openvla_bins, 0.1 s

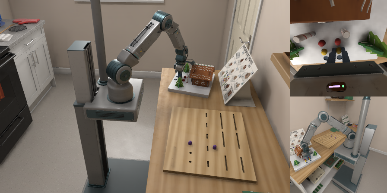R 251 -130 1922, 1 84 55, -35 52 -78, 18. Base. Camera 984, -1 -84 -55

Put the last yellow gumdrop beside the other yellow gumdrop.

128 128 128 128 128 128 73 128 128 128
